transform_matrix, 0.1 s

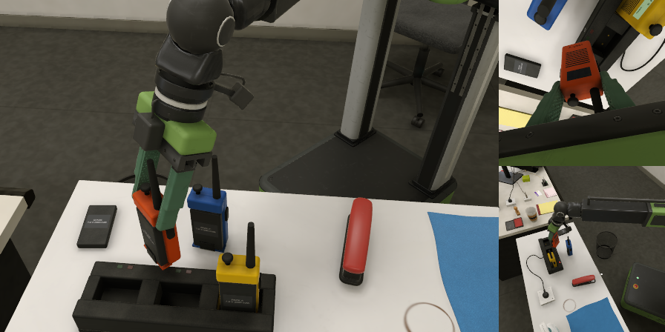R 889 251 974, 36 -2 -93, 4 100 -1, 56. Camera 1072 664 1453, -47 -56 -68, -76 64 1
matrix: -0.932 0.042 0.360 0.889 0.037 0.999 -0.020 0.251 -0.361 -0.005 -0.933 0.974; gripper: 0.056

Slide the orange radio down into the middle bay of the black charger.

matrix: -0.875 -0.344 0.340 0.897 -0.322 0.939 0.119 0.279 -0.361 -0.005 -0.933 0.974; gripper: 0.046
